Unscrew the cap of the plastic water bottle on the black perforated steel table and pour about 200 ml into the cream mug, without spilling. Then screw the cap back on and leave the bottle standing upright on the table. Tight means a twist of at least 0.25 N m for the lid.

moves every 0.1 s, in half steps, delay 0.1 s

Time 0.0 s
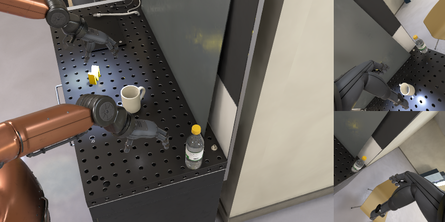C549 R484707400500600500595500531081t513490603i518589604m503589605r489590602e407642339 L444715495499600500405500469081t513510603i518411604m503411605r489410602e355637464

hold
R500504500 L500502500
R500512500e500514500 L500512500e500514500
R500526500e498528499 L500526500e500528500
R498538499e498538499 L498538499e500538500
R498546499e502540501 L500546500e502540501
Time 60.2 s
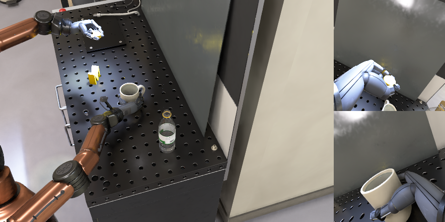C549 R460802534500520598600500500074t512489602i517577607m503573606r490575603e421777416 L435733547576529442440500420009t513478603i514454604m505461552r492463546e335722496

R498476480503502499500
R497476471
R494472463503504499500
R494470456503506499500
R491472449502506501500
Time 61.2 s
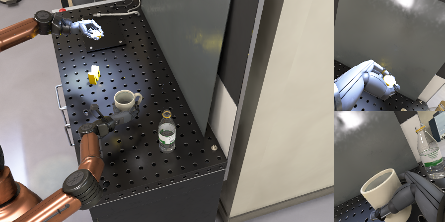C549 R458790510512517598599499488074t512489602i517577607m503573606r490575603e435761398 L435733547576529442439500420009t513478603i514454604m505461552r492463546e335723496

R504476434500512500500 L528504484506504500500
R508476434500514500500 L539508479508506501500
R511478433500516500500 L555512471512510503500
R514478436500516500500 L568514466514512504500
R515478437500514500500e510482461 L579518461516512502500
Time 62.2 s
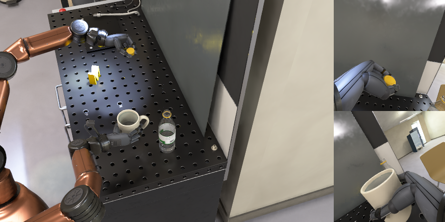C549 R466779475537517591593498462074t512489602i517577607m503573606r490575603e441747375 L469742531562548438425514435008t513478603i514454604m505461552r492463546e356730501

R527486446500514500500 L572524456516510504500
R530486448500514500500 L566528456514510504500
R533488451500512500500 L554530458512508503500t502472488i501517492
R536490454500512500500 L546534458510508502500
R537490459500512500500e503498471 L537536459508506501500
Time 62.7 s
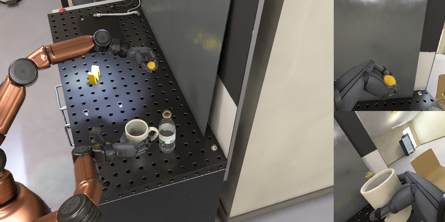C549 R475777460548517586587498451074t512489602i517577607m502573606r490575603e441742366 L487751519554558439419519445008t512478603i515454604m505460552r492463546e373736499

R539492464500510500500 L530540458508506501500
R540492471500510500500 L528540460508504501500
R540492478500508500500 L527540461506504500500
R538494486500506500500 L528540460506506500500
R539496490500506500500 L528540460506506500500
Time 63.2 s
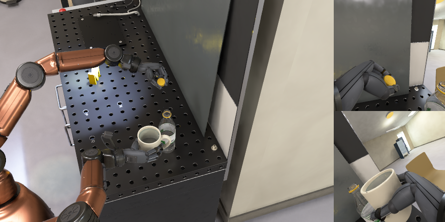C549 R486775452556517581583499444074t512489602i517577607m502573606r490575603e442742360 L496762509550563441416521451009t513478603i514454604m505461552r492463546e379739498

R536496498500506500500 L526538463506504500500
R530496500 L523534466506504500500
R523496501500502500500 L519528471506504502500
R520496500500504500500 L514520478504502502500
R511496500 L508514486502502501500
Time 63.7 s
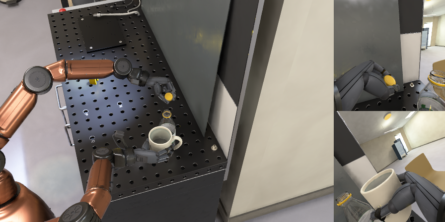C549 R495775452559517579580499440074t512489602i517577607m502573606r490575603e442744360 L503772500547567442413523456009t513478603i514454604m505461552r492463546e385743496

R504496502 L506508492502502501500
R502496501 L502502494
hold
hold
Lt503472488
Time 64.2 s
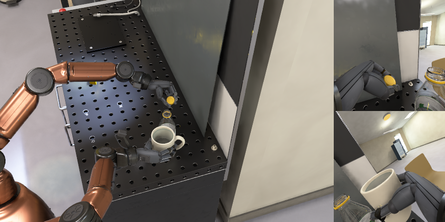C549 R497775452560517578580499440074t512489602i517577607m502573606r490575603e442744361 L504774498546567442413523457008t513478603i514454604m505461552r492463546e387744495

hold
R498494499
R497490501
R498486506497500501500
R497484507
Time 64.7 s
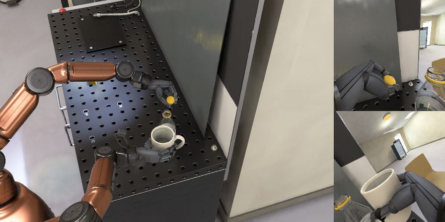C549 R497775453560517578580498440074t512489602i517577607m502573606r490575603e442744361 L504774498546567442413523457008t514478603i514454604m505461551r492463546e387744495

R496478509
R496474509497500501500
R497472512
R496472514496500500500
R498474514495500502500
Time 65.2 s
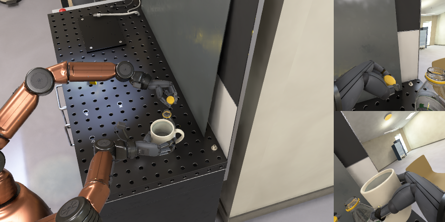C549 R496769456559520578580498440074t512489602i517577607m502573606r490575603e441741363 L504774498546567442413523457008t514478603i514454604m505461551r492463546e387744495

R499476513495500502500
R499480513493500501500
R500482511493500501500
R500486511492500503500
R502486512490500502500
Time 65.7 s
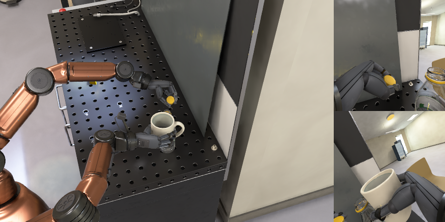C549 R496765459559525577580495440074t512489602i517577607m502573606r490575603e439738366 L504774498546567442413523457008t514478603i514454604m505461551r492463546e387744495

R500488511491500501500
R501488509493500501500
R501490507495500502500
R500490504495500502500
R498494504496500500500
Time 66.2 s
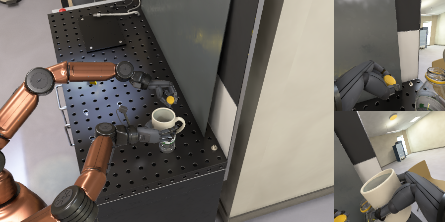C549 R497763462559532575580493440074t512489602i517577607m502573606r490575603e438737369 L504774498546567442413523457008t514478603i514454604m505461551r492463546e387744495

R499492502m502484497r499494500
hold
R498496499
hold
hold
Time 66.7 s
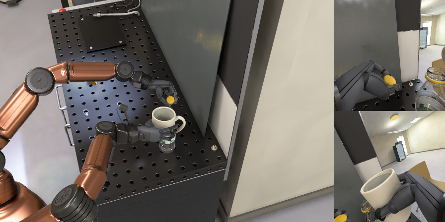C549 R497762463559533574580492440074t512489602i517577607m503573606r489575603e437737370 L504774498546567442413523457008t514478603i514454604m505461551r492463546e387744495

hold
hold
hold
hold
hold
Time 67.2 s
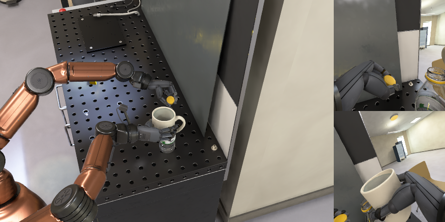C549 R497762463559533574580492440074t512489602i517577607m503573606r489575603e437737370 L504774498546567442413523457008t514478603i514454604m505461551r492463546e387744495

hold
R498496499497500501500
R498494499
R497494501497500501500
hold
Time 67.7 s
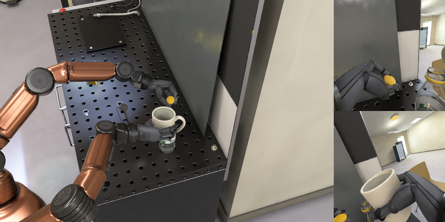C549 R497762463558534574580491441074t512489602i517577607m503573606r489575603e437737370 L504774498546567442413523457008t514478603i514454604m505461551r492463546e387744495

R500496500497500501500 Lt500472488i503519491
R500494500
R499494502497500501500e502504501
R497494501497500501500
Li501518491
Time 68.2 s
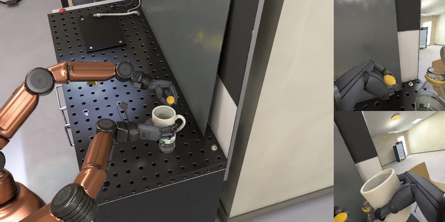C549 R497762464558536573580491441074t512489602i517577607m504573606r489575603e437737371 L504774498546567442413523457008t513478603i516454604m505460552r492463546e387744495

R498494499498500499500
hold
Ri501487501m500484497r501494500
R498496499
hold
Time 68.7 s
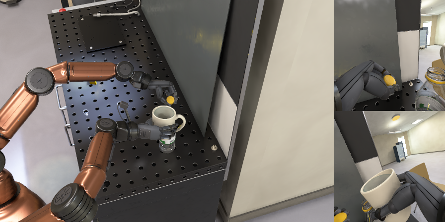C549 R497762464558537572580490441074t512489602i518577607m503573606r489575603e437737371 L504774498546567442413523457008t513478603i515454604m505461552r492463546e387744495

hold
hold
Lt502472488
hold
hold
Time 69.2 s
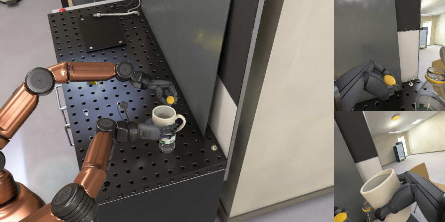C549 R497762464558537573580490441074t512489602i518577607m503573606r489575603e437737371 L504774498546567442413523457008t513478603i515454604m505461552r492463546e387744495

R498496499497500501500
hold
R498494499
R499494497497500501500
hold
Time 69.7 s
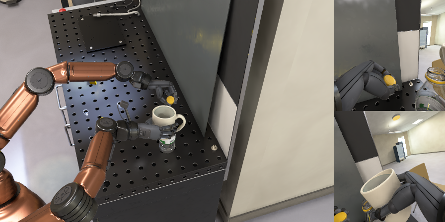C549 R497762464558538572580489441074t512489602i518577607m503573606r489575603e437737371 L504774498546567442413523457008t513478603i515454604m505461552r492463546e387744495

hold
hold
Lt503472488i502518492
hold
hold
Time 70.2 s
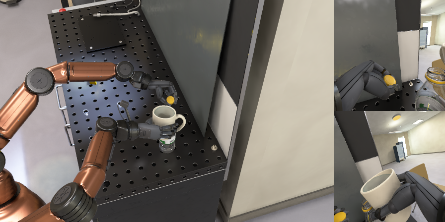C549 R497762464558539572580489441074t512489602i518577607m503573606r489575603e437737371 L504774498546567442413523457008t514478603i515454605m505461552r492463546e387744495

R496496498
R496496500498500499500
hold
R496498498
hold
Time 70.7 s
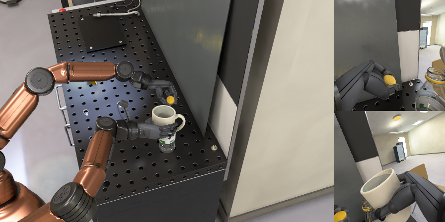C549 R497762464558539571580488441074t512489602i518577607m503573606r489575603e437737371 L504774498546567442413523457008t514478603i516454605m505461552r492463546e387744495

hold
hold
hold
hold
hold
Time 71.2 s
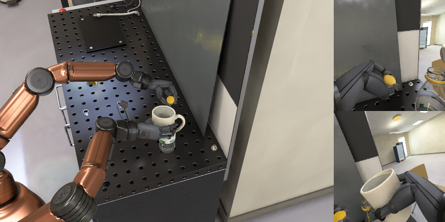C549 R497762464558539571580488441074t512489602i518577607m503573606r489575603e437737371 L504774498546567442413523457008t514478603i516454605m505461552r492463546e387744495

hold
hold
hold
Lt503472488i501518491
hold
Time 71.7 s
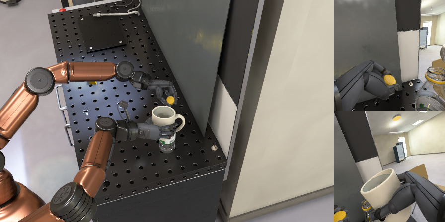C549 R497762464558539571580488441074t512489602i518577607m503573606r489575603e437737371 L504774498546567442413523457008t514478603i516454605m505461552r492463546e387744495

hold
hold
hold
hold
hold
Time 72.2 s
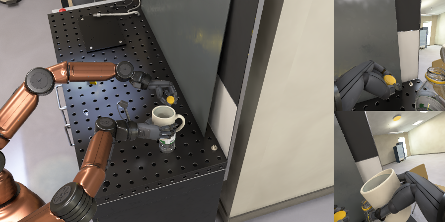C549 R497762464558539571580488441074t512489602i518577607m503573606r489575603e437737371 L504774498546567442413523457008t516478603i515454604m505461551r492463546e387744495

hold
hold
hold
hold
hold
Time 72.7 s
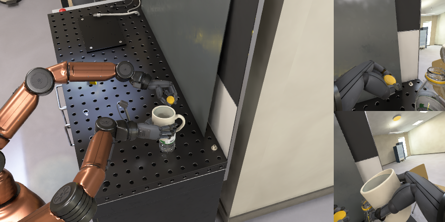C549 R497762464558539571580488441074t512489602i518577607m503573606r489575603e437737371 L504774498546567442413523457008t516478603i515454604m505461551r492463546e387744495

Rt501516503i499487501
hold
hold
hold
hold
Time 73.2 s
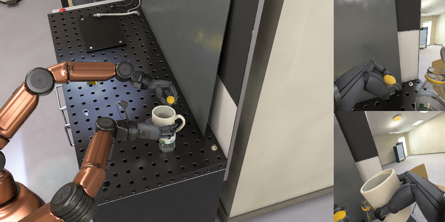C549 R497762464558539571580488441074t513489602i517577607m503573606r489575603e437737371 L504774498546567442413523457008t516478603i515454604m505461551r492463546e387744495

hold
hold
hold
hold
hold
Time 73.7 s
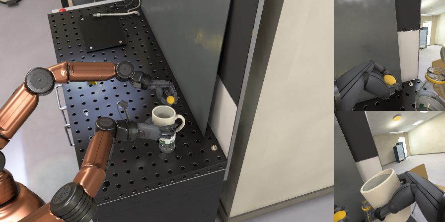C549 R497762464558539571580488441074t513489602i517577607m503573606r489575603e437737371 L504774498546567442413523457008t516478603i515454604m505461551r492463546e387744495

Rt499516503
hold
hold
hold
hold
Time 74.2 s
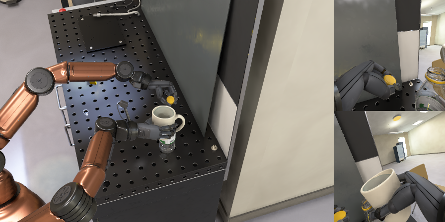C549 R497762464558539571580488441074t513489602i517577607m503573606r489575603e437737371 L504774498546567442413523457008t516478603i515454604m505461551r492463546e387744495

hold
hold
hold
hold
hold
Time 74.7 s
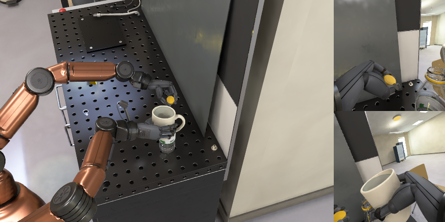C549 R497762464558539571580488441074t513489602i517577607m503573606r489575603e437737371 L504774498546567442413523457008t516478603i515454604m505461551r492463546e387744495

hold
hold
hold
hold
hold
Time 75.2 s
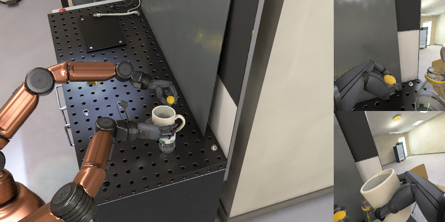C549 R497762464558539571580488441074t513489602i517577607m503573606r489575603e437737371 L504774498546567442413523457008t516478603i515454604m505461551r492463546e387744495

hold
R499498497502500501500
R497498497504500500500
R497498497507500499500
R497498497508500497500 Lt501472489
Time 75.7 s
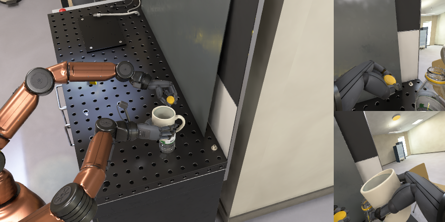C549 R497762464558537572580490441074t513489602i517577607m503573606r489575603e437737371 L504774498546567442413523457008t516478603i515454604m505461551r492463546e387744495

R498500495507500499500
R500500496507500499500
Rt498516503i501487501
hold
hold
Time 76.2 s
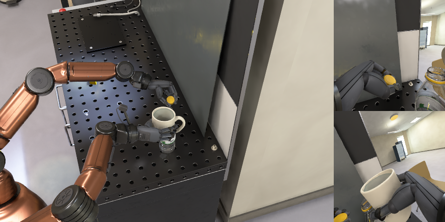C549 R497762463559533574580492441074t512489602i517577607m503573606r489575603e438738370 L504774498546567442413523457008t516478603i515454604m505461551r492463546e387744495

hold
hold
hold
hold
hold
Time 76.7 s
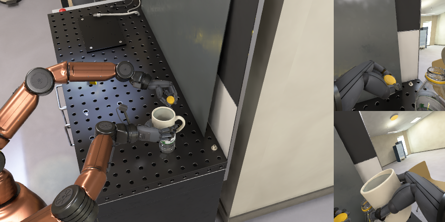C549 R497762463559533574580492441074t512489602i517577607m503573606r489575603e438738370 L504774498546567442413523457008t516478603i515454604m505461551r492463546e387744495

hold
hold
hold
Lt500473488
hold
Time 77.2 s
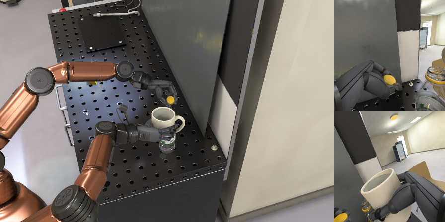C549 R497762463559533574580492441074t512489602i517577607m503573606r489575603e438738370 L504774498546567442413523457008t516478603i515454604m505461551r492463546e387744495

hold
hold
Rt500516503i501488501
hold
hold
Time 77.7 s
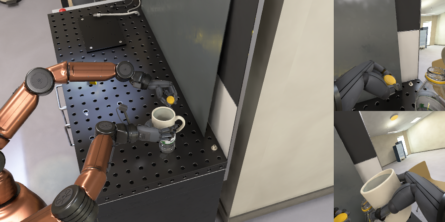C549 R497762463559533574580492441074t512489602i518577607m503573606r489575603e438738370 L504774498546567442413523457008t515478603i515454604m505461551r492463546e387744495

hold
hold
hold
hold
hold
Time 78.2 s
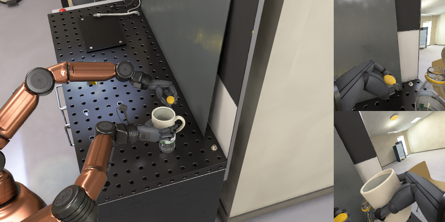C549 R497762463559533574580492441074t512489602i518577607m503573606r489575603e438738370 L504774498546567442413523457008t515478603i515454604m505461551r492463546e387744495

hold
hold
hold
hold
hold
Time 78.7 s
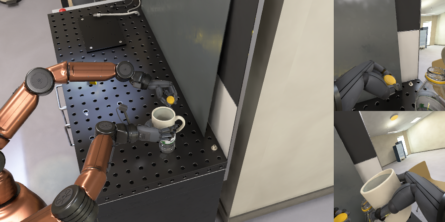C549 R497762463559533574580492441074t512489602i518577607m503573606r489575603e438738370 L504774498546567442413523457008t515478603i515454604m505461551r492463546e387744495

hold
hold
hold
hold
hold
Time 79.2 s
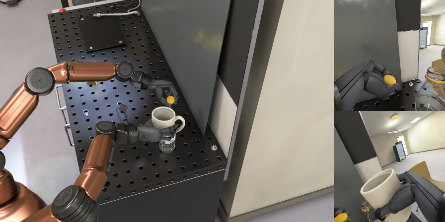C549 R497762463559533574580492441074t512489602i518577607m503573606r489575603e438738370 L504774498546567442413523457008t515478603i515454604m505461551r492463546e387744495

hold
hold
hold
hold
R496494498 L501496498499500497500
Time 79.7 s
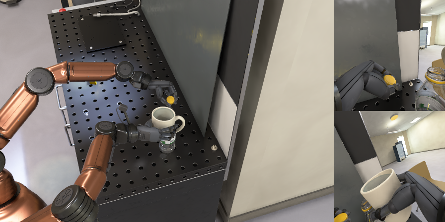C549 R497762463559533574580492441074t512489602i518577607m503573606r489575603e438738370 L504774498546567442413523457008t515478603i515454604m505461551r492463546e387744495

R496490498 L503496499497500497500
R498486499502500501500 L505496498493502495500
R499482497 L507494494490504494500
R499478497 L511494494486504492500
R499472497 L515492491485504489500
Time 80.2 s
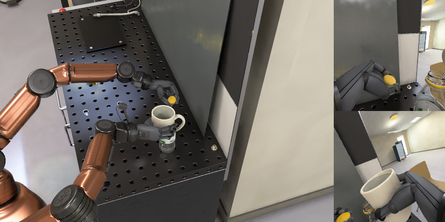C549 R497760463558532574580492440074t512489602i518577607m503573606r489575603e437737370 L506773497548562438413524457008t515478603i515454604m505461551r492463546e388747496

R497468497 L515492491483504489500
R497466497 L515492491481504488500
R499468497 L516490492483504489500
R498468499 L516490492483506489500
R500470500501498498500 L517492490484506487500
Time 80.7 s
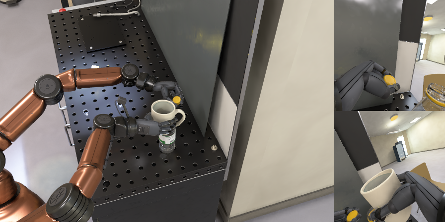C549 R497752463558532574580492440074t512489602i518577607m503573606r489575603e435734369 L510770495551546427414526456008t515478603i515454604m505461551r492463546e392756497

R500474500501496498500 L515494491483504489500
R502480501500494500500 L512492492485504489500
R502484505500492500500 L510492491489502491500
R505488509500488500500t501516503i499488501 L507494494492502494500
R504492510500486500500 L503496497
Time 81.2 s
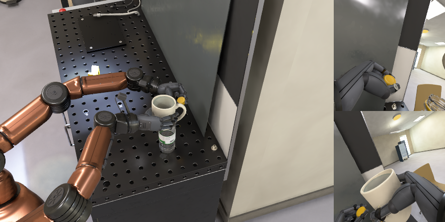C549 R497748464554532578583492445074t512489602i518577607m503573606r489575603e435732368 L514768492552531420415529456008t515478603i515454604m505461551r492463546e397764495

R507496509500486500500 L501498498498500499500
R506498511500484500500
R508500512500484500500e510514491
R508500512500484500500
R506498511499486502500
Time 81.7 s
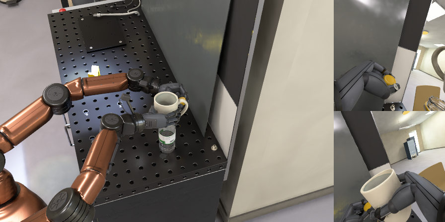C549 R499748468543532585590492458074t513489602i517577607m503573606r489575603e436734366 L515768492552529420415528456008t515478603i515454604m505461551r492463546e398765494

R505496509500488500500
R501496507500490500500
R502498505500492500500
R500498504500494500500
R499498502500496500500t499516503
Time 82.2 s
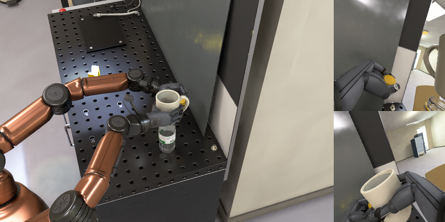C549 R501748470534532588594492467074t513489602i517577607m503573606r489575603e437736365 L515768492552530420415528456008t515478603i515454604m505461551r492463546e398765494

hold
R498496499
hold
R498496499
hold
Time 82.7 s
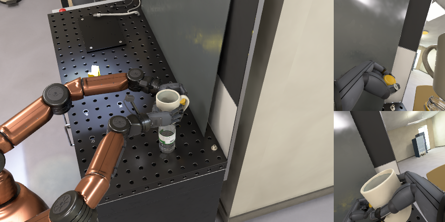C549 R501748471533532589594492468074t513489602i517577607m503573606r489575603e438736365 L515768492552530420415528456008t515478603i515454604m505461551r492463546e398765494

hold
hold
hold
hold
hold
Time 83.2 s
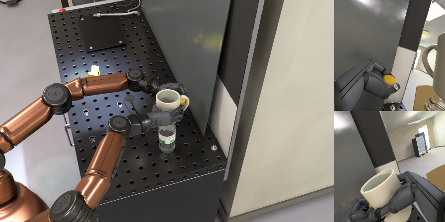C549 R501748471533532589594492468074t513489602i517577607m503573606r489575603e438736365 L515768492552530420415528456008t515478603i515454604m505461551r492463546e398765494

R498496499498500499500
R498496499496500500500
R497494501
R497494501496500498500
hold
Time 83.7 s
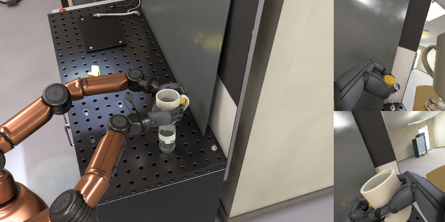C549 R501748471533534588594492468074t513489602i517577607m503573606r489575603e437736365 L515768492552530420415528456008t515478603i515454604m505461551r492463546e398765494

R498494499496500500500 Lt499473489
hold
R497494501498500499500
R497496501496500498500
R497496501496500500500t499517503i501488501r500495500
